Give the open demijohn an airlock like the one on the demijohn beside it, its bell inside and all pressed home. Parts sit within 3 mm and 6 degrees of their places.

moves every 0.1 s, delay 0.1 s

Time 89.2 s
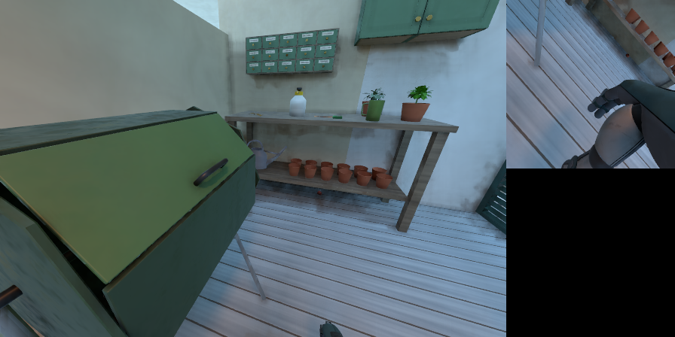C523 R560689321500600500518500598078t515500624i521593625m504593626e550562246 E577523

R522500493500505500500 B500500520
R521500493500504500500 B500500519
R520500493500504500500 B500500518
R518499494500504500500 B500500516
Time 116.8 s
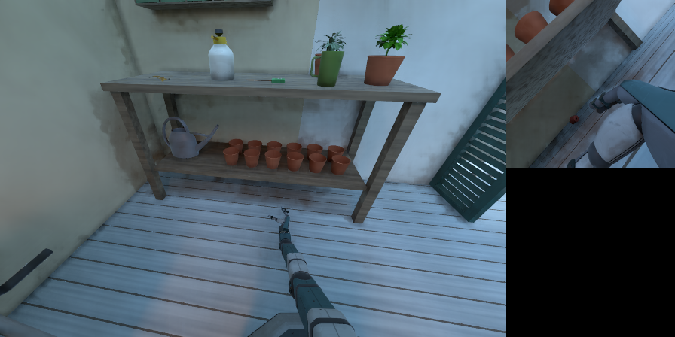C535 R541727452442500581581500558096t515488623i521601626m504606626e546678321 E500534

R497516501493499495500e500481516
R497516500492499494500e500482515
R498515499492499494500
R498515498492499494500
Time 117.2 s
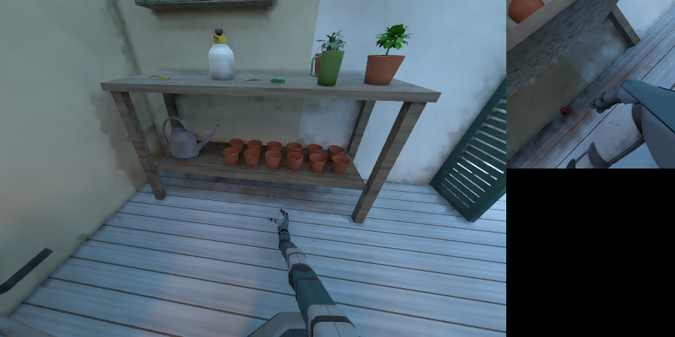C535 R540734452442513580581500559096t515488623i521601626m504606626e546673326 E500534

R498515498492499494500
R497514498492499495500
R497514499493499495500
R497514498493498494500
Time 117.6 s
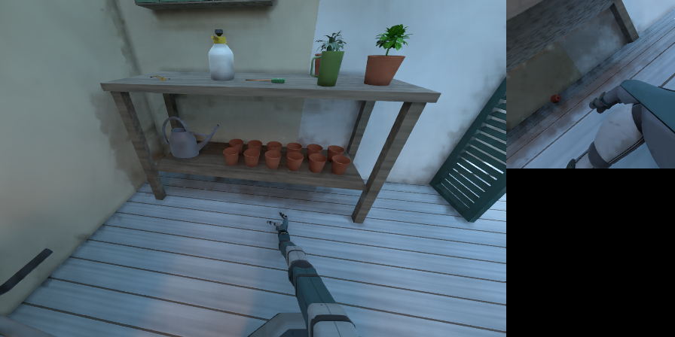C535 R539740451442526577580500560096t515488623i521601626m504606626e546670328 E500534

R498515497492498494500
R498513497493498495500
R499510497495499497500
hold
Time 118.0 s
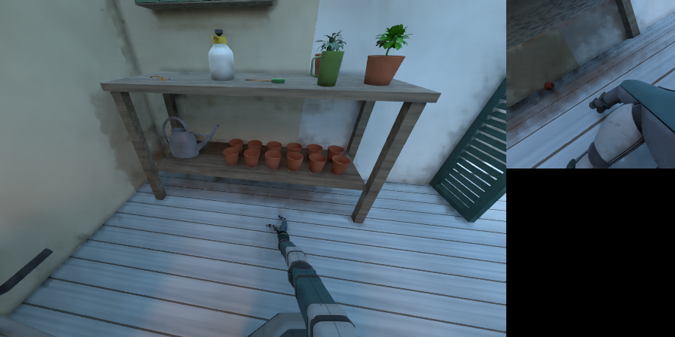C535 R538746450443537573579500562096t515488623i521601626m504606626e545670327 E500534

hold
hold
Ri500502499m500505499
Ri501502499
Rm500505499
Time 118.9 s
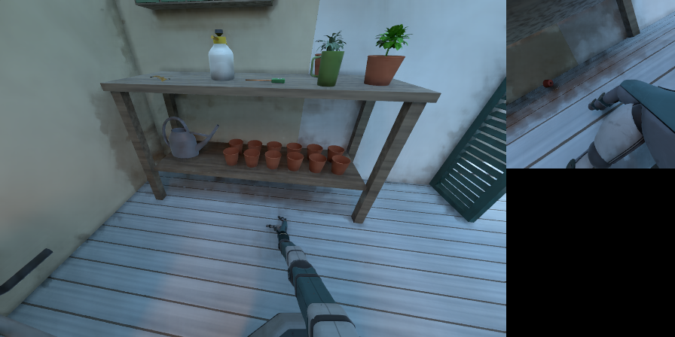C535 R538747449443539572578500562096t515488623i521598627m504614623e545670328 E500534

hold
Ri500502499m500503499
hold
Ri500502499
Rm500501500
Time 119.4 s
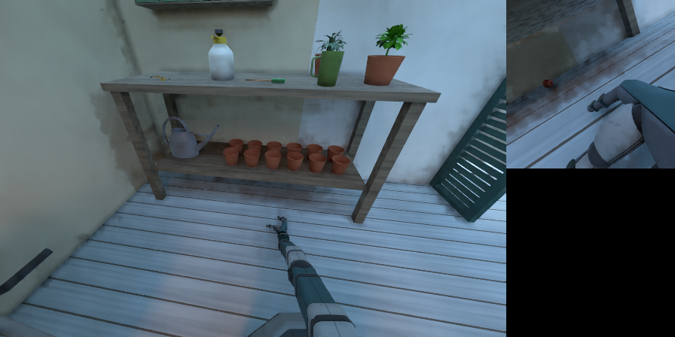C535 R538747449443539572578500562096t515487623i521594627m504620621e545670328 E500534

R500499500i500512497m500487504
R501495502502501502500
R502489504505501503500
R503487504506501504500
R503485504506502504500
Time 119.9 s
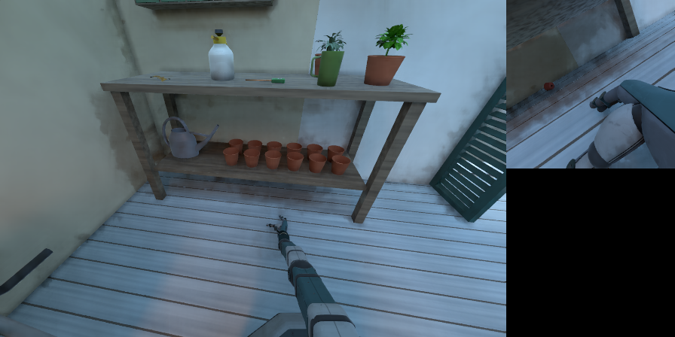C535 R538745450443535574579500561096t515487623i521603625m504608625e545670328 E500534

R502486504506501505500
R502486504506501504500
R501491503504501503500
hold
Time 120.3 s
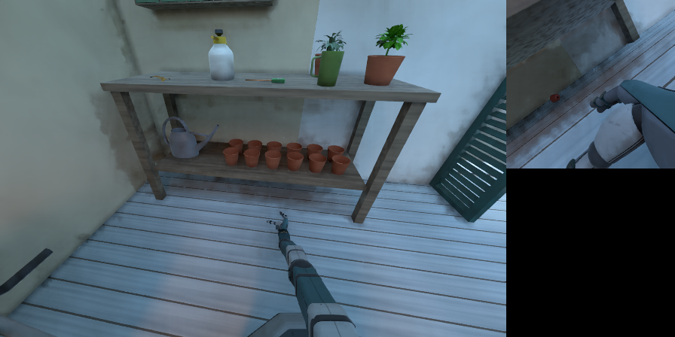C535 R539738452442525578580500560096t515487623i521604625m504607625e546669328 E500534

R500500499500500500500
hold
R500500500
hold
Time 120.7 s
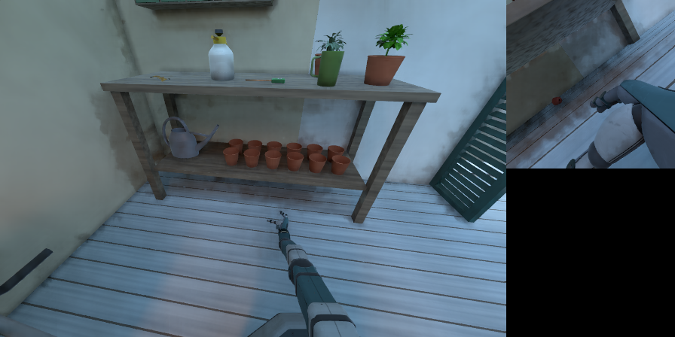C535 R539737452442524578580500560096t515487623i521604625m504607625e546668329 E500534

hold
hold
R500505500e500506500
R500514500e500514500
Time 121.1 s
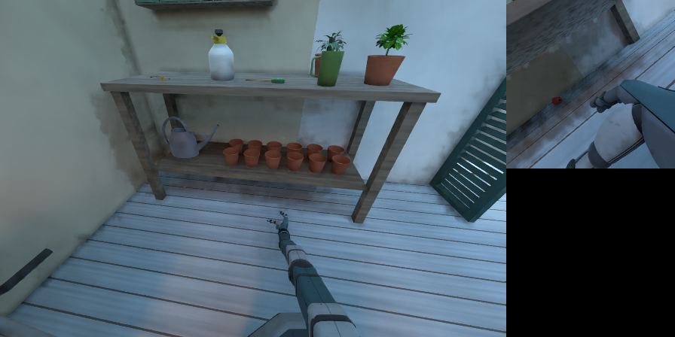C535 R539737452442524578580500560096t515487623i521604625m504607625e546669328 E500534

R500522500e500523499
R500522501e500524499
R500519500e500518501
R500512500e500510502
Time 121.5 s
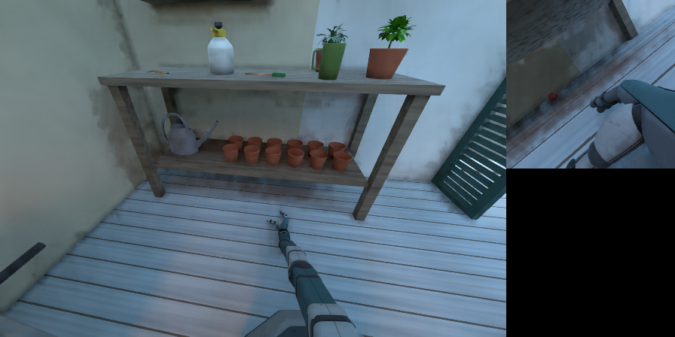C535 R539738452442524578580500560096t515487623i521604625m504607625e546669327 E500534

hold
hold
hold
B502500500
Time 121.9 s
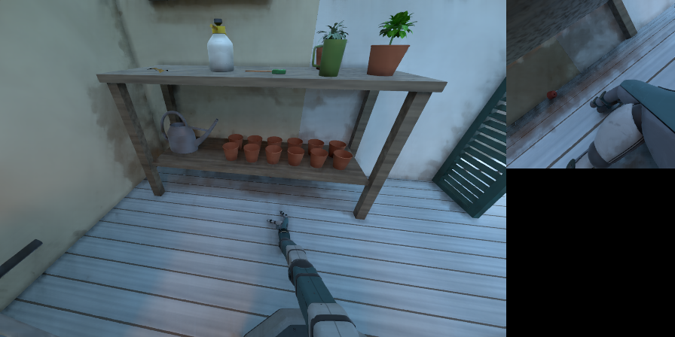C535 R539737452442524578580500560096t515487623i521604625m504607625e546669328 E500534

B509500500
B519500501
B530500502
B540500504
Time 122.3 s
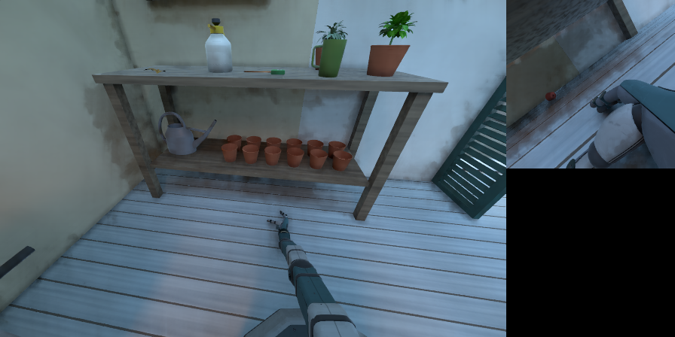C535 R539737452442524578580500560096t515487623i521604625m504607625e546669328 E500534

B548501505
B555501505
B562501503
B567500501
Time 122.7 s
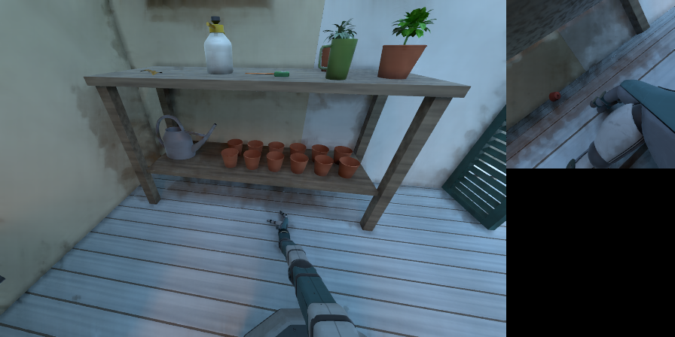C535 R539737452442524578580500560096t515487623i521604625m504607625e546669328 E500534

B570500501
B572500501
B572501502
B570501501
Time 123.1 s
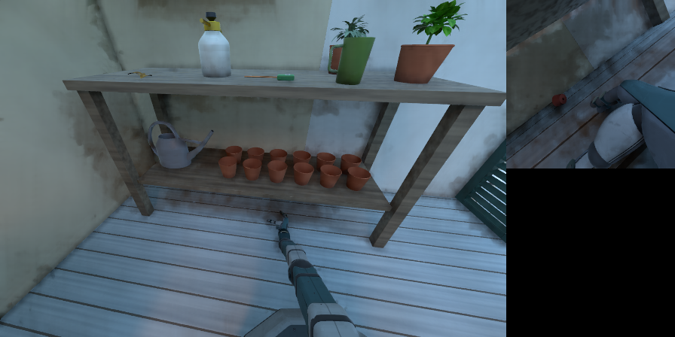C535 R539737452442524578580500560096t515487623i521604625m504607625e546669328 E500534

B567500500
B563500499
B556500501
B549500501
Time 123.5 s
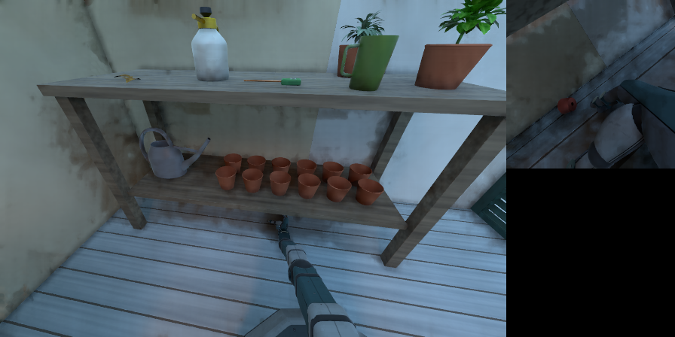C535 R539737452442524578580500560096t515487623i521604625m504607625e546669325 E500534

B540500500
B531500500
B521500501
B511500500
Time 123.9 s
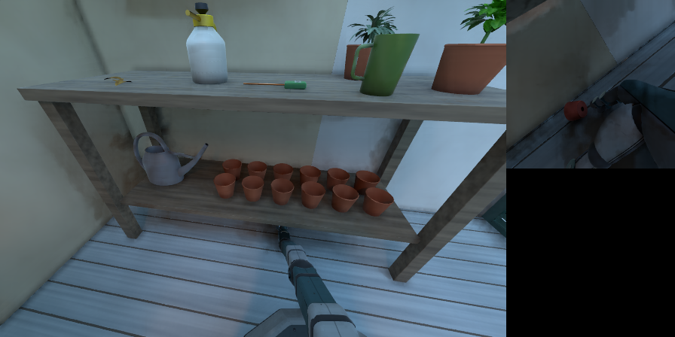C535 R539737452442524578580500560096t515487623i521604625m504607625e546669327 E500534

hold
hold
R503500500 B500500500
R507500500500501500500
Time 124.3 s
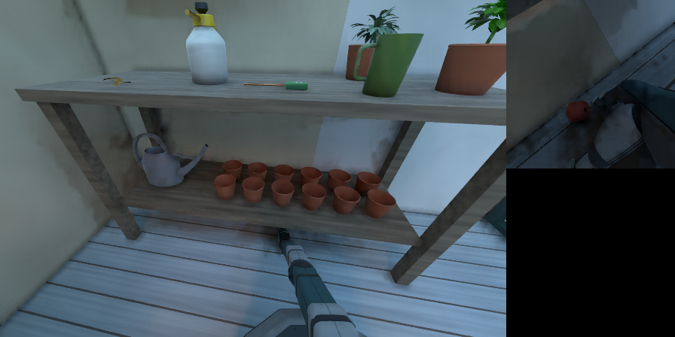C535 R539737452442524578580500560096t515487623i521604625m504607625e546669328 E500534

R508500500
R508500500500501500500
R505500500
hold
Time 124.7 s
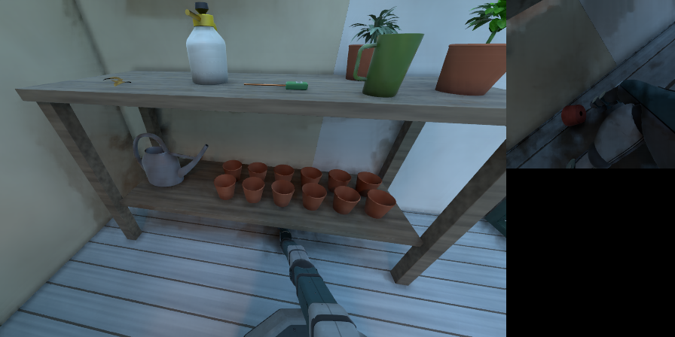C535 R543738452443524579581500558096t515487623i521604625m504607625e547669328 E500534

hold
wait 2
B502500500
B505500500
B509500500
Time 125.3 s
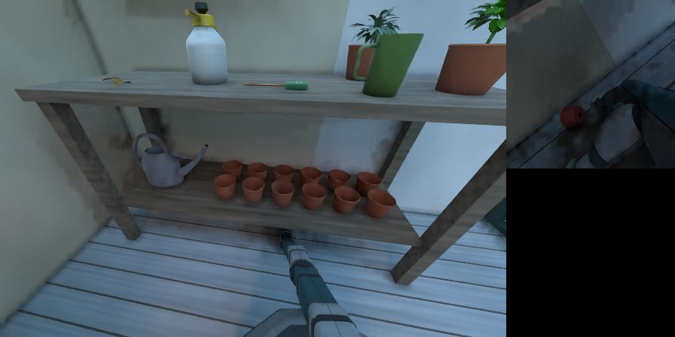C535 R543737452443524579581500558096t515487623i521604625m504607625e547669328 E500534

B511500500
B513500500
B514500501
B515500501
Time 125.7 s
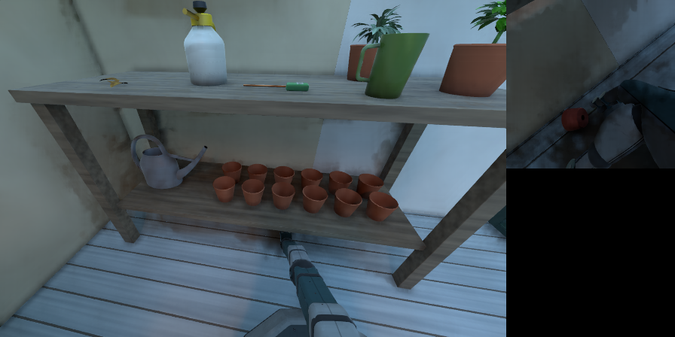C535 R543737452443524579581500558096t515487623i521604625m504607625e547669327 E500534

B515500501
B516500500
B516500500
B514500500
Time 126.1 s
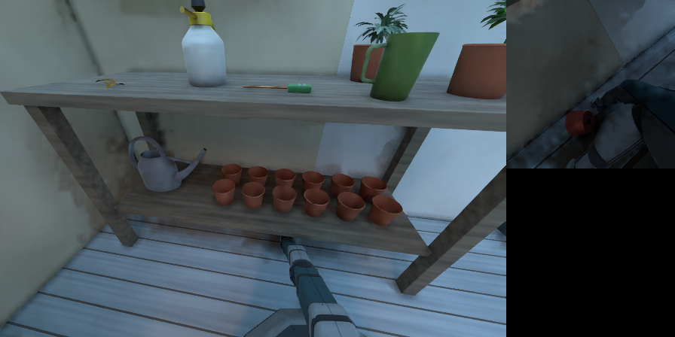C535 R543737452443524579581500558096t515487623i521604625m504607625e547669327 E500534

B512500500
B511500500
B509500500
B506500500
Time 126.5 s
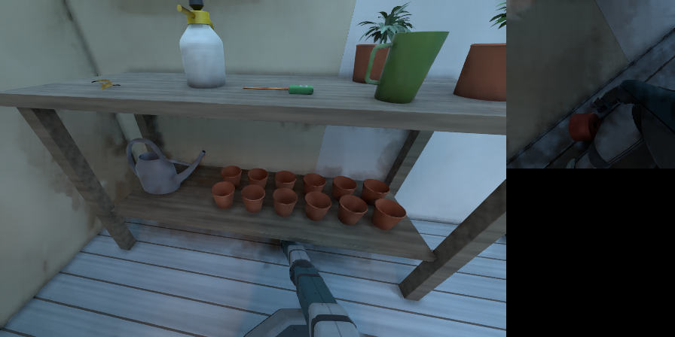C535 R543737452443524579581500558096t515487623i521604625m504607625e547669327 E500534

hold
hold
hold
Rt500510502i500495501m500494500
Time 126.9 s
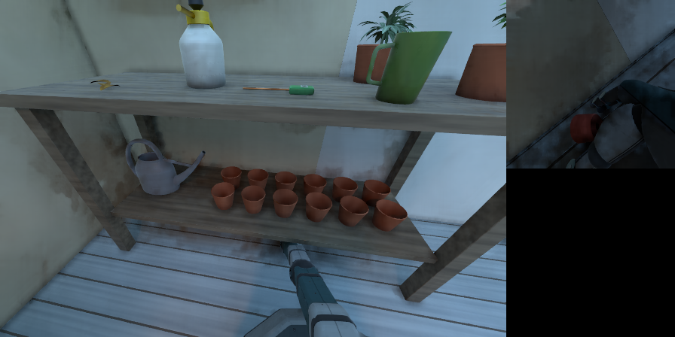C535 R543737452443524579581500558096t515487623i521604625m504607625e547669328 E500534

Ri500495501
Rt500508501i500497500
Rt500504500i500502499m500495500
Rt500503500i500504498m500495500
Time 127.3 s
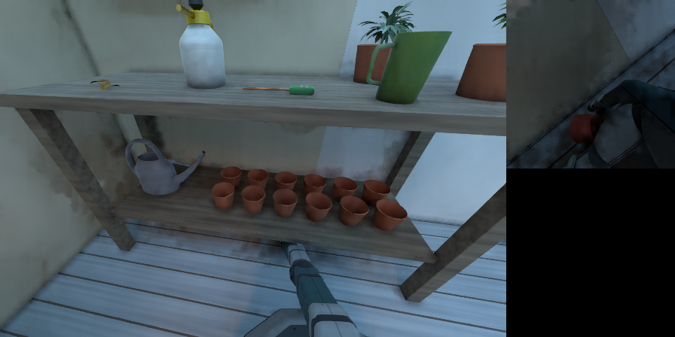C535 R543737452443524579581500558086t515497625i521595627m504601625e547669328 E500534

Rt500503500m500495500
Rt500504500i500509498m500495500
Rm500495500
Rt500503500m500495500
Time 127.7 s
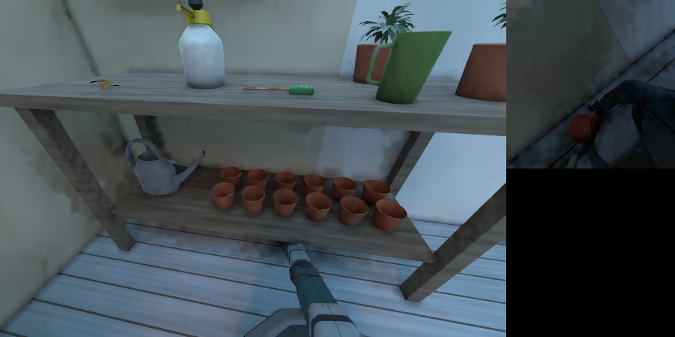C535 R543737452443524579581500558080t516502625i521598626m504594625e547669328 E500534

Rt500503500m500495500
Rt500503500m500495500
Rt500503500m500495500
Rt500503500m500495500
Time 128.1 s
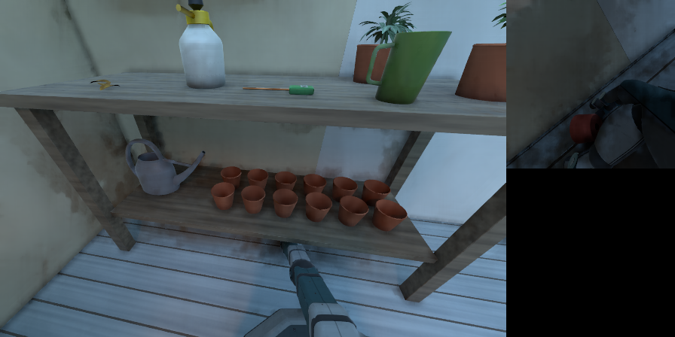C535 R543737452443524579581500558075t516505625i521602625m504588625e547669328 E500534

Rt500503500m500495500
Rt500503500m500495500
Rt500503500m500495500
Rt500503500m500495500
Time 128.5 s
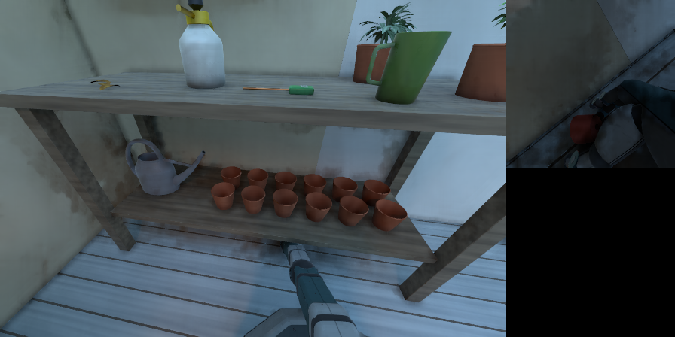C535 R543737452443524579581500558070t516508625i521602625m504583625e547669328 E500534

Rm500495500
Rt500503500m500495500
Rm500495500
Rt500503500m500495500
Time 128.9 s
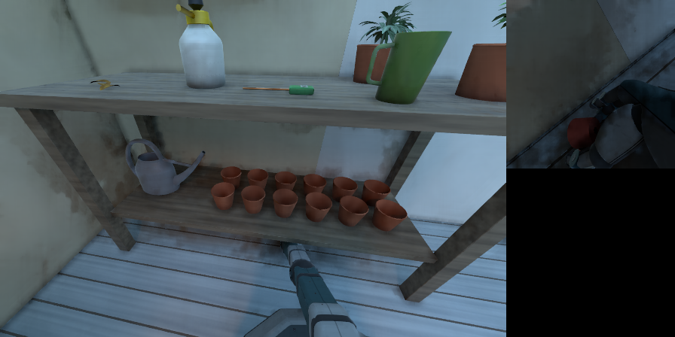C535 R543737452443524579581500558063t516511625i521602625m504576625e547669328 E500534

Rt500503500m500495500
Rm500495500
Rt499503500m500495500
Rt499503500m500495500
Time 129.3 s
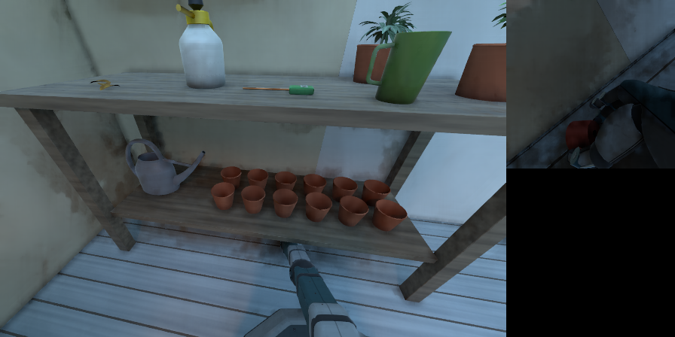C535 R543737452443524579581500558057t516514625i521602625m505571625e547669328 E500534

Rt500503500m500495500
Rt500503500m500495500
Rt500501499i501500500m500499499
Rt500506499i500497501m500499499
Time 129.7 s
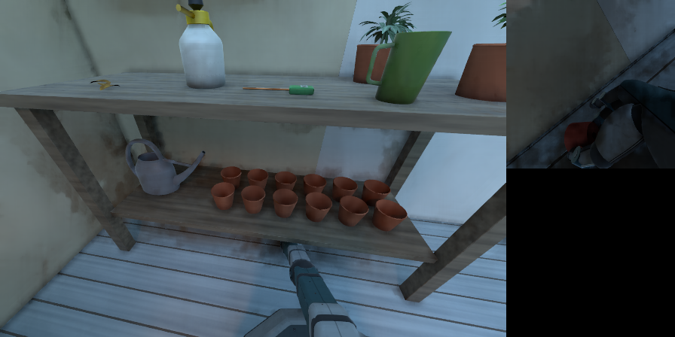C535 R543737452443524579581500558053t515516625i521602625m505566626e547669328 E500534

Rt500507499i500497501m500498499
Rt500507499i500497501m500497499
Rm500495498
hold
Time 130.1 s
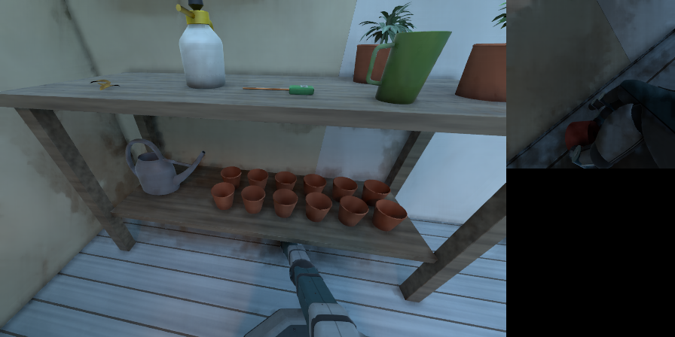C535 R543737452443524579581500558050t515518624i521599626m504567626e547669328 E500534

hold
Ri500502500
Ri501499501m500495499
Ri502495502
hold
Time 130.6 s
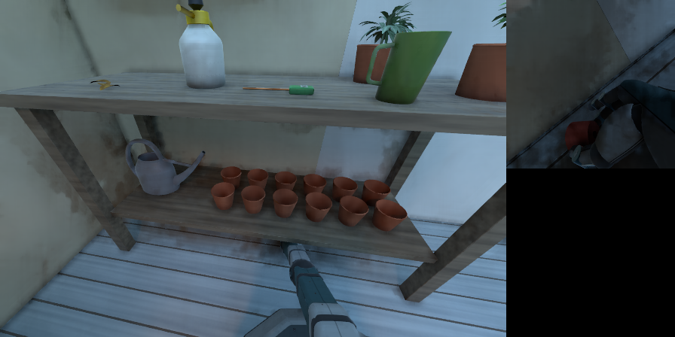C535 R543737452443524579581500558049t515518624i521598627m504567625e547669328 E500534

Ri501495501
Ri500495501
Ri500495501
Ri500496500
hold
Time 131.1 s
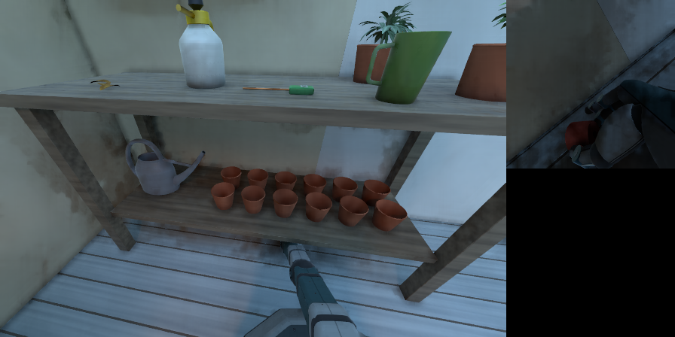C535 R543737452443524579581500558044t516518624i523588629m504567626e547669328 E500534

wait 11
Ri499502499
Ri499495500
hold
hold
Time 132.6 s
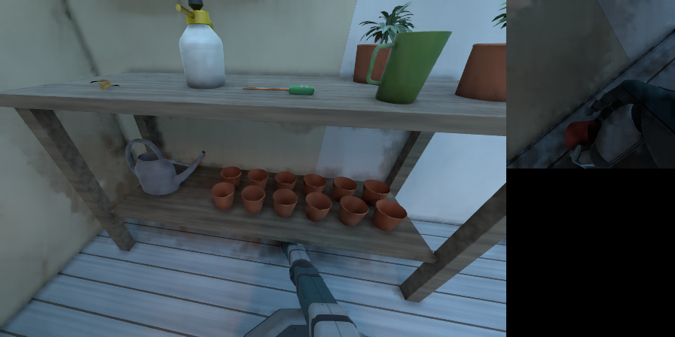C535 R543737452443524579581500558043t516518624i522586628m504567626e547669328 E500534

Ri500495500
Ri500495500
Ri500495500
Ri500495499
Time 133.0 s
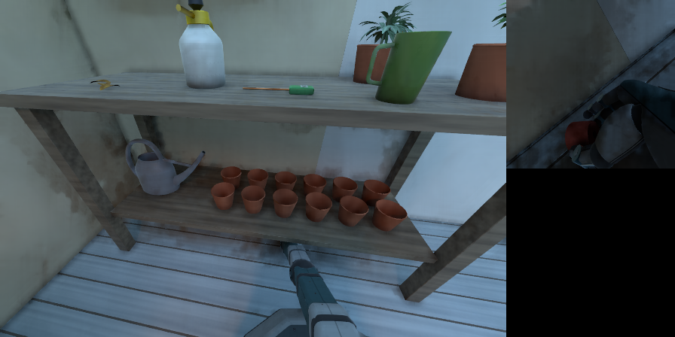C535 R543737452443524579581500558039t516518624i522578628m504567626e547669328 E500534

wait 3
Ri500495499
hold
hold
Ri500497499
